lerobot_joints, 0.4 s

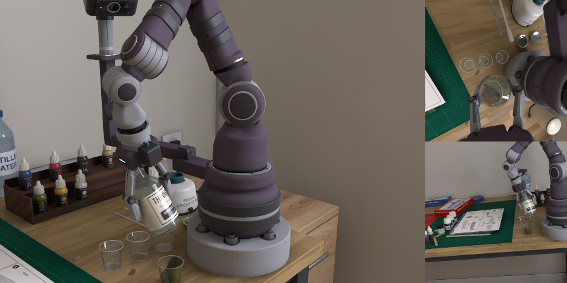R joints 48 21 50 129 36 52 -109, 137 -58 116, -31 -11 -94, -95 8 31, 48. Camera 554 437 379, -72 -64 -26, -67 74 1
{"j1.pos": 47.9, "j2.pos": 20.5, "j3.pos": 50.5, "j4.pos": 128.6, "j5.pos": 35.5, "j6.pos": 52.1, "j7.pos": -109.0, "grip.pos": 52}

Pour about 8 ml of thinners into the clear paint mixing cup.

{"j1.pos": 49.0, "j2.pos": 34.9, "j3.pos": 54.6, "j4.pos": 124.6, "j5.pos": 26.6, "j6.pos": 58.9, "j7.pos": -98.6, "grip.pos": 39}
